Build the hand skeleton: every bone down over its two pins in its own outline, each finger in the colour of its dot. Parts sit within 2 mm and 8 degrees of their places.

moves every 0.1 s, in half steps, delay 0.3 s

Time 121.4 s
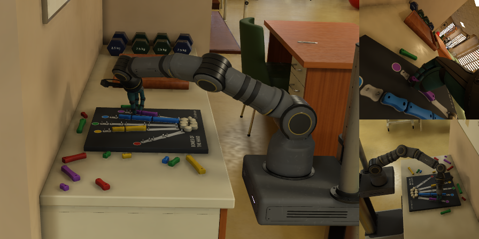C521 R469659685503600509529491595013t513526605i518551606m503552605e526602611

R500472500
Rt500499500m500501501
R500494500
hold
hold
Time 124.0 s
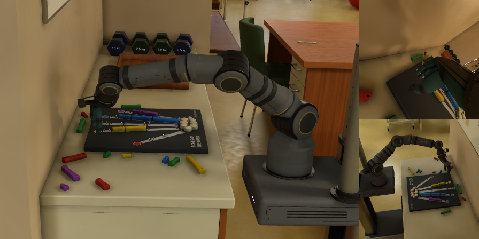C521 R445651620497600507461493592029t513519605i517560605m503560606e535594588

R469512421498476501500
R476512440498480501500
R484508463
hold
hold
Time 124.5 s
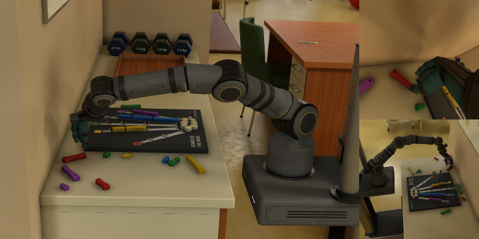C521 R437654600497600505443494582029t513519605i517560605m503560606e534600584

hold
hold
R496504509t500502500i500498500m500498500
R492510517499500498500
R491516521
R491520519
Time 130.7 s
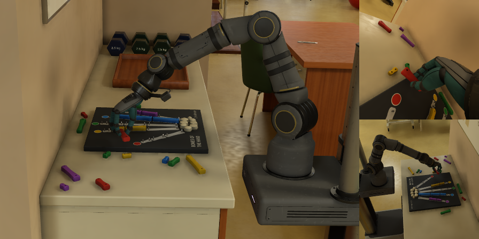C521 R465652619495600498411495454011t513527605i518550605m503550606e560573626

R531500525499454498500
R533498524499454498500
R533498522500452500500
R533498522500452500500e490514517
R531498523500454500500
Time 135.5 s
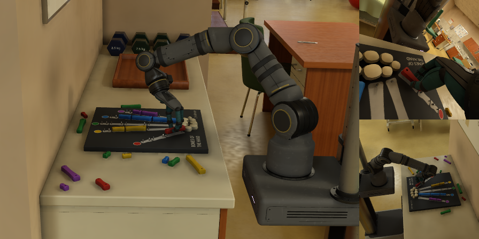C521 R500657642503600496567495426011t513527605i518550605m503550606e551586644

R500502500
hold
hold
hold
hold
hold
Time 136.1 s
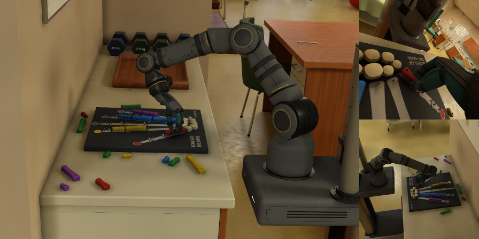C521 R500658642503600496567495426011t513527605i518550605m503550606e551587644

R499500498
hold
hold
R499502498
hold
R500506500
hold
R500504500
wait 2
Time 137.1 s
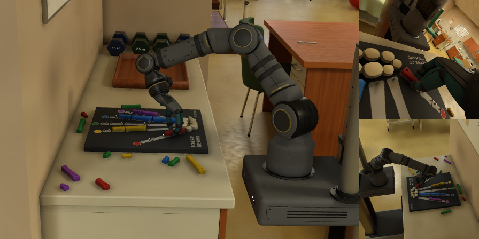C521 R500659642503600496567495426011t513527605i518550605m503550606e550587644

Rt500506498i500497499m500498499
R500498500t499500500i500499500m500499500
Rt500499500i500501500m500501500
R500496500t500499500i500502500m500502500
R500492500t500498500i500503500m500503500
R500484500t500498500i500503500m500503500
R500472500t500494500i500506500m500507500
R500466500t500496499m500506499
R500472500t500498499m500504499
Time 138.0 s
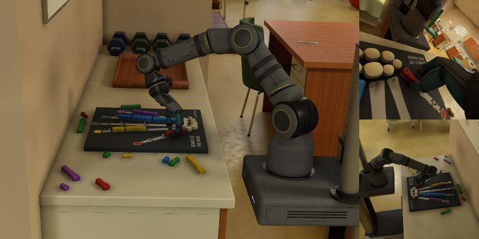C521 R500658642503600496567495426015t513524605i518552606m503552606e550587644

hold
hold
hold
hold
R486494487500506500500t500497500i500503500m500502500
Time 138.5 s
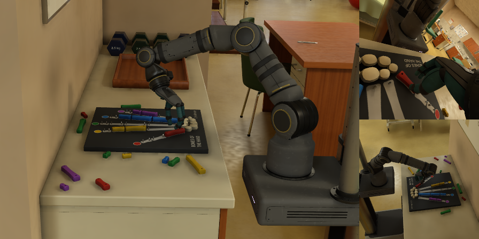C521 R500653642503600496567495426025t513520604i518558606m503558605e552585643

R470490475500510500500
R448486454500518500500t500498500m500502500
R432488440500524500500
R422492426498530501500
R421498422498532501500
R422504419498532501500
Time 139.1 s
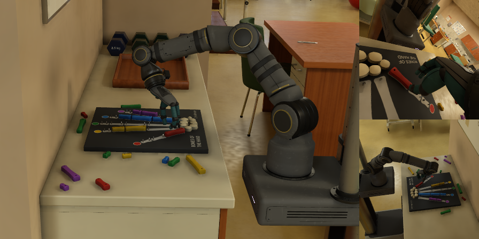C521 R495652638503600496562495422030t513518604i518561606m503560605e550586642

R424508419500532500500
R422514417500532500500
R425518421500530500500
R437520434498526501500
R452518451498520501500
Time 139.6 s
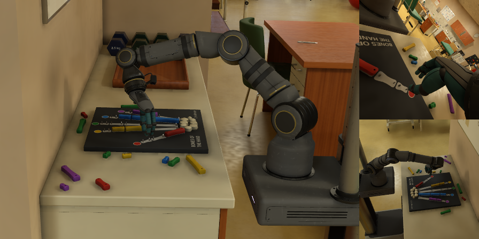C521 R479652621503600495543495410030t513518604i518561606m503560605e541591639

R472512472
R486504487
hold
hold
hold
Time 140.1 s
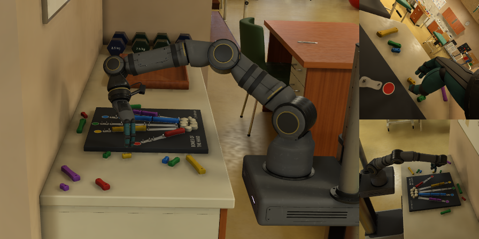C521 R468655610503600494529494404030t513518604i518561606m503560605e534597634

R502504493500498500500t500502500i500497500m500497500
R505510486501496502500t500504500m500499500
R505516480502494501500t500502500m500498500
R506520482t500503500i500497500
R501524489500498500500t500499500i500499500
R501526496t500499500i500501500
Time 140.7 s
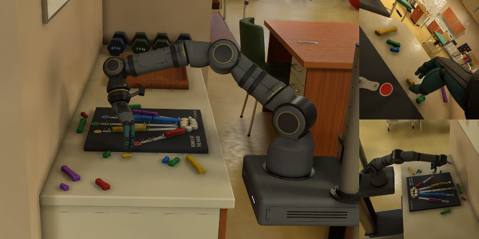C521 R468656608502600494530494405026t513520604i518558606m503559605e534597634

R499524498t500499500i500501500
R500520500
R500514500
R500510500
hold
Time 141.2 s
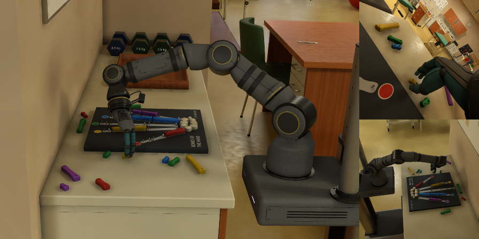C521 R468661606502600495531494405025t513520604i518558606m503558605e533598634

hold
hold
Rt500502500i500496500m500497500
Rt500505500i500494500m500495500
Ri500494500
Rt500504500i500494500m500495500
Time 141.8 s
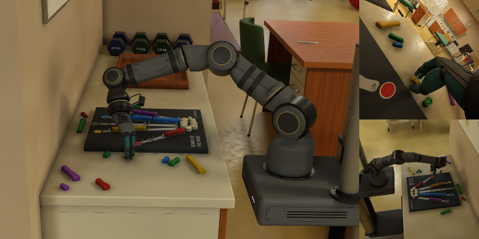C521 R468663606502600495531494405025t513520604i518558606m503558605e533598634

Rt500504500i500494500m500495500
Rt500504500i500494500m500495500
Rt500504500i500493500m500495500
Rt500499500i500498499m500497500
Rt500504499i500496498m500499499
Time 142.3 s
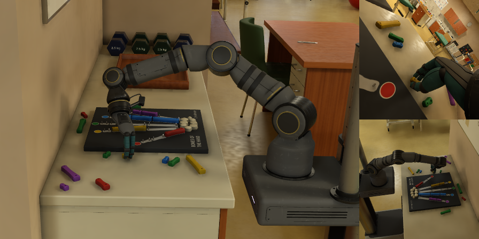C521 R468663606502600495531494405013t513525604i518550606m503552605e533598634

Rt501509497i499494497m500499499
Rt501512496
Rt501512497i499493498m500497499
hold
Rt501510497i500492497
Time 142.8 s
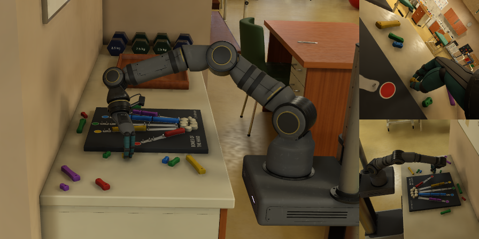C521 R468663606502600495531494405009t513526604i518547606m503549605e533598634

hold
hold
R502494499
R502486499
R500476500
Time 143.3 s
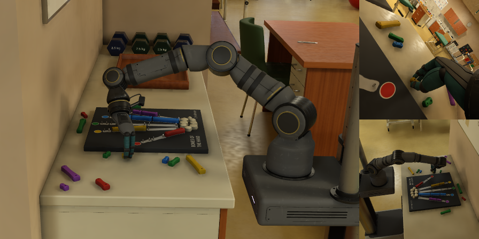C521 R468663606502600495531494405009t513527604i518547606m503549605e533598634

R500468500
R499462498
R499458498500502500500
R499468502500508500500
R498480507500514500500
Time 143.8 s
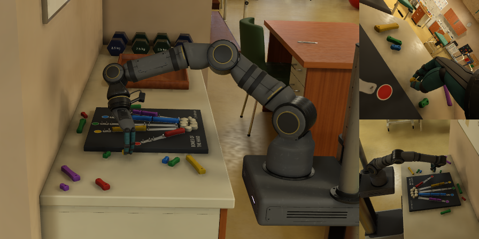C521 R468659606502600495531494405009t513527604i518547606m503549605e534597634

R495492512500524500500
R493496514499532498500
R493496519500540500500
R493496519500544500500
R491496521500546500500
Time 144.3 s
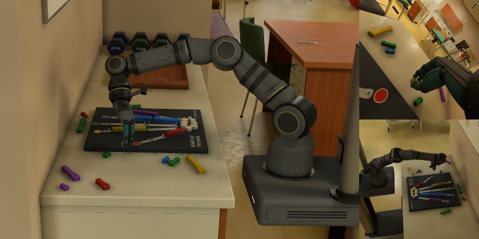C521 R468654607501600495522494403009t513527604i518547606m503549605e536594634

R491496521500546500500
R489498522500548500500
R491498521500548500500
R491496519500548500500
R491496519500546500500
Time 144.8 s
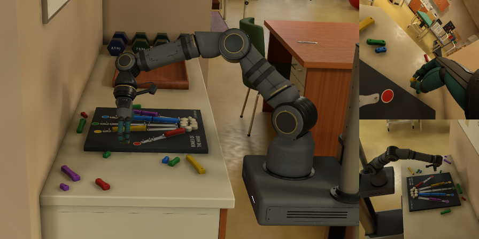C521 R466654611500600494491494401009t513527604i518547606m503549605e541589636

R490496517500546500500
R490496517500546500500
R491496519500546500500
R491496519500546500500
R489496522500546500500
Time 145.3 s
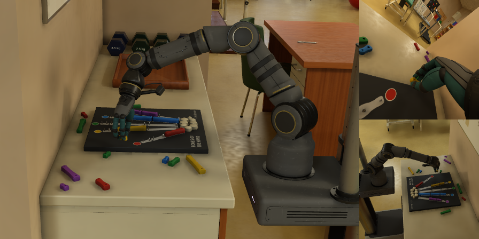C521 R465653615498600495461495408009t513527604i518547606m503549605e548583635

R489496520501546502500
R489498520501546502500
R491500519500546500500
R491500519500546500500
R490498517500546500500
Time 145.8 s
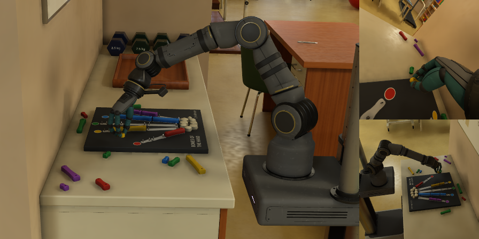C521 R462652619497600496430494429009t513527604i518547606m503549605e553579632

R491498519500548500500
R490498517500546500500
R491498519502546499500
R491498519502546499500
R491500519500546500500
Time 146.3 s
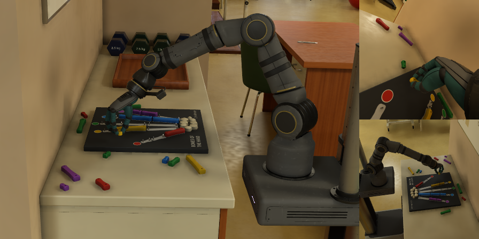C521 R461652623495600497410494456009t513527604i518547606m503549605e556575628

R491500519500548500500
R489500520500548500500
R488498518500546500500i499493498m501496498
R490498517500546500500
R490498517500546500500
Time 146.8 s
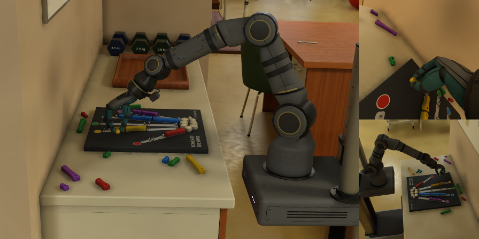C521 R459652627495600499401495489009t513527604i518547606m503549605e557573622

R490498517502548499500
R489498520502548499500
R489498520502548499500
R489498520501548502500
R489498520501546502500
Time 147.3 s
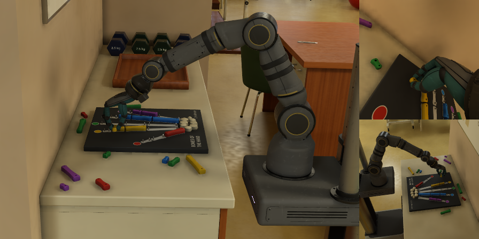C521 R457652630495600500402495519008t513527604i518547606m504549605e555573613

R489498520501546502500
R489500522500546500500
R489500520500548500500
R491500519500548500500
R491500519502548499500
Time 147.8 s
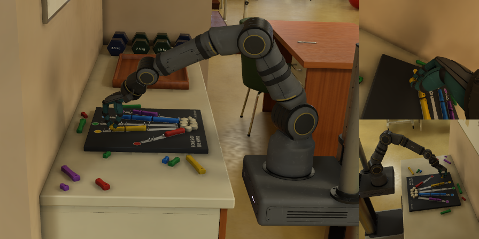C521 R455652634495600502414495550008t513527604i518547606m504548605e551576604

R491500519502546499500
R489502520502546499500
R489502520500546500500
R491502519500546500500
R491500519500546500500
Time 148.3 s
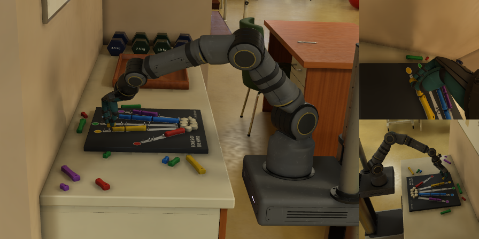C521 R453652638496600504438495578008t513527604i518547606m504548605e545582596

R490500517500546500500
R490502517500544500500
R492502517500542500500
R493502514500534500500
R495502512500526500500
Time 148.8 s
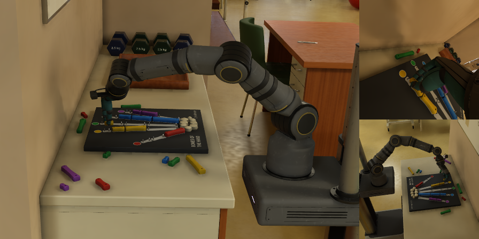C521 R451652641497600505464495593008t513527604i518547606m504548605e537590593

R496506507500516500500
R497510505
R499510502
hold
hold
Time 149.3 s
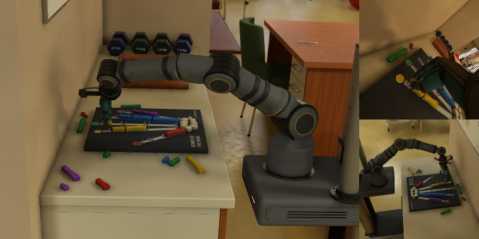C521 R449653644499600505488495599008t513527604i518547606m504548605e531598595

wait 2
R500504500
R500508500
R500510500
R500508500
R500506500
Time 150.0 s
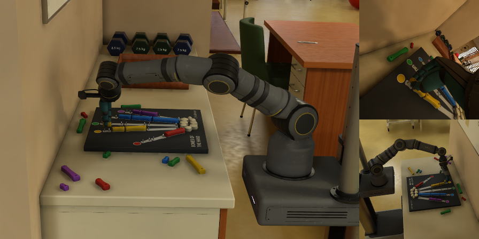C521 R449654644499600505489495599008t513527604i518547606m504548605e530599595

hold
Ri500493497m499498499
hold
hold
R499498502500492500500
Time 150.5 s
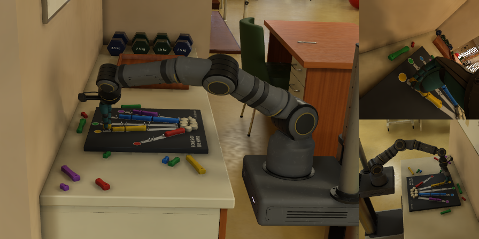C521 R449656644499600505489495599008t513527604i518547606m504548605e530599595

R497496503502484499500
hold
R499498502
R501502502
R501504502
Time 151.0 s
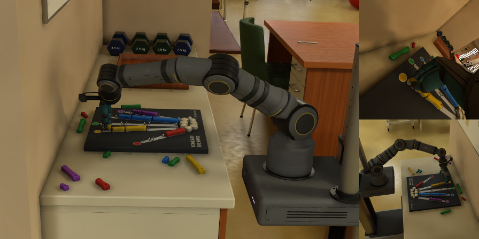C521 R449656644499600505485495599008t513527604i518546606m503548605e530598595

R501506502
R501506502
R499506502
R499506502
hold
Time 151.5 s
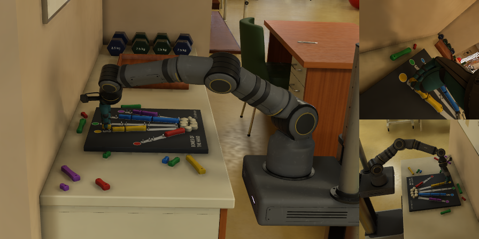C521 R449656644499600506482494598008t513527604i518546606m503548605e531598595

hold
hold
hold
R500500500
hold
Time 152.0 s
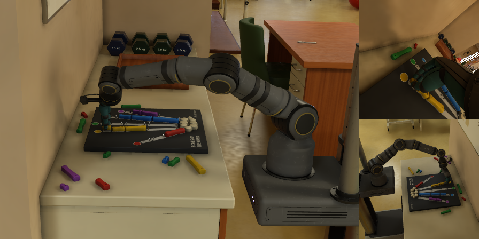C521 R449657644499600506482494598007t513527604i518546606m503548605e530598595

R500504500
R501506502
R501508502
R501506502
R501504502
hold
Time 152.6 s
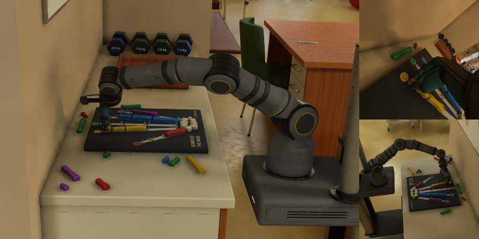C521 R449658644499600506482494598007t513527604i518546606m503548605e530598595

hold
Rt501505499i499497499m500499500
R500500500t499500500i500500501m500500501
R501498502t500499500i500501500m500501500
R501496502t500499500i500501500m500502500
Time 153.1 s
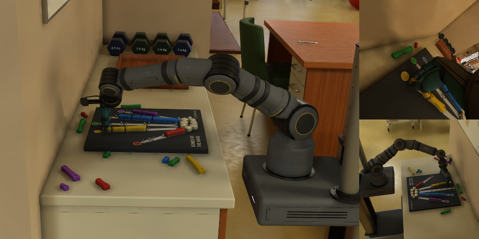C521 R449659644498600506482494598007t513527604i518546605m503548605e530598594

R499492502t500498499i500502499m500503499
R498486501t500498500i500503500m500504500
R498474501t500494500i500511500m500507500
R500468500t500496501i500510500m500507501
R502472499
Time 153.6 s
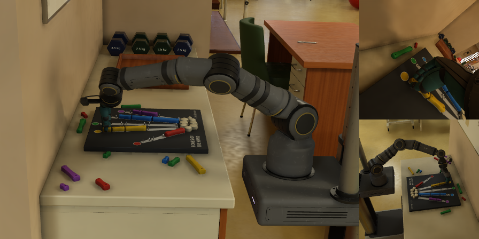C521 R449658644499600506482494598011t513525604i518548606m503550605e530598594

hold
hold
Rm501500500
hold
R500498500500498500500t500499500i500501500m500502500
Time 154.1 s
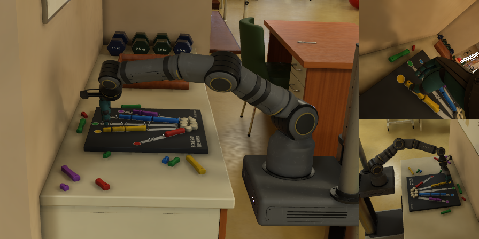C521 R449653644498600506482494598025t512520605i518558606m503558605e531597595

R500496492500492500500t500498500i500502500m500503500
R502494483500486500500
R504494468498476501500
R506492459498468501500
R507492448500460500500
R509490442500458500500
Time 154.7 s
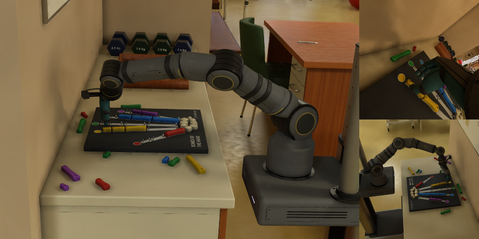C521 R449653642498600506477494597029t512519605i518560606m503560605e532596594

R511492439500456500500
R511494439500456500500
R509496442500454500500
R507498440500454500500
R507496440499454498500
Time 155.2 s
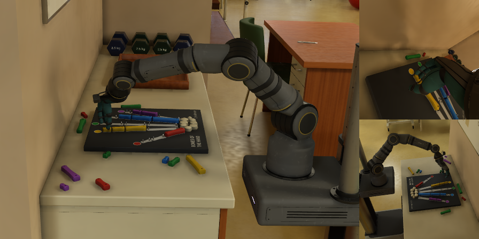C521 R450651632497600505453494588030t512518605i518560606m503561605e541587591

R508498438499454498500
R509498440500456500500
R508500436498456501500
R506498438498456501500
R506498438500454500500
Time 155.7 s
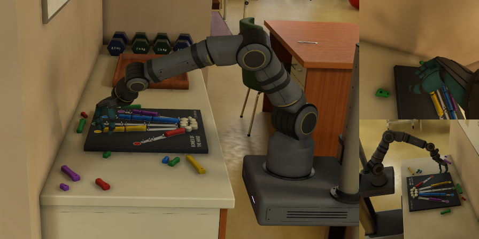C521 R452650618496600504425494565030t512518605i518560606m503561605e549580591

R507498440500454500500
R506500438500454500500
R509502440498456499500
R509504440498454499500
R509504440498454499500
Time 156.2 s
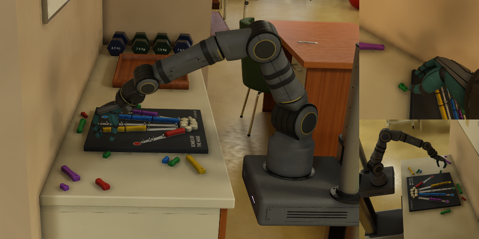C521 R454650607494600503409494541030t512518605i518560606m503561605e554576594

R509504440500454500500
R509504440500456500500
R511504439500456500500
R511506441498454501500
R509506442498454501500
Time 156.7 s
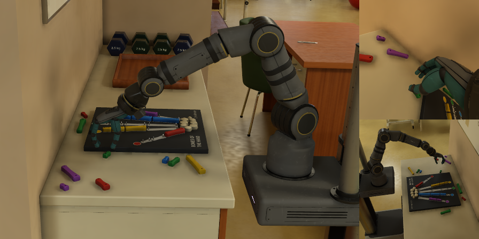C521 R456651592494600500400494505030t512518605i518560606m503561605e556574599

R507506442498454501500
R507506442499454498500
R509508440499454498500
R509508440498456501500
R509506440498458501500
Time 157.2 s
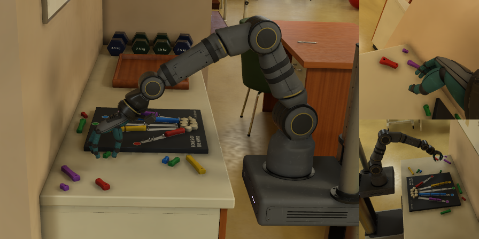C521 R457653580494600498404494473030t512518605i518560606m503561605e555574605

R508506446498460501500
R505506455500466500500
R504508468498474501500
R501506481498484501500
hold
